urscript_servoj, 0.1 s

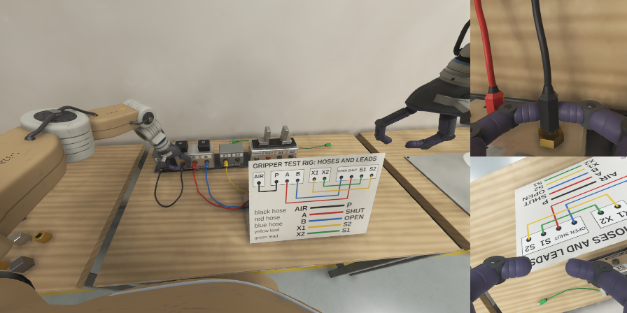R joints 141 24 -138 83 -76 47 55, 421 -323 1202, 0 0 -100, 18 98 0, 29, tips 0 -23 130, 0 23 131. L joints 82 29 -106 45 -62 25 33, 498 311 897, 5 -31 -95, -22 93 -31, 8, tips 0 14 129, 0 -11 130. Torso joints 585. Base. Camera 91 12 1455, 68 11 -73, 15 -99 0
servoj([2.4645, 0.4206, -2.4039, 1.4451, -1.3309, 0.8257, 0.9592]) # right
rq_move(196) # right
set_thumb([0.000, -0.023, 0.130]) # right
set_index([0.000, 0.023, 0.131]) # right
servoj([1.4266, 0.5101, -1.8449, 0.7778, -1.0773, 0.4298, 0.5805]) # left
rq_move(238) # left
set_thumb([0.000, 0.014, 0.129]) # left
set_index([0.000, -0.011, 0.130]) # left
set_torso([0.585])
set_base([0.000, 0.000, 0.0000])

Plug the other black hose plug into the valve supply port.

servoj([2.4601, 0.4151, -2.4071, 1.4359, -1.3298, 0.8288, 0.9550]) # right
rq_move(195) # right
servoj([1.4330, 0.4506, -1.8955, 0.6634, -1.0687, 0.4989, 0.5514]) # left
rq_move(255) # left
set_thumb([0.000, -0.004, 0.116]) # left
set_index([0.000, 0.016, 0.108]) # left
set_base([0.000, 0.000, -0.0005])
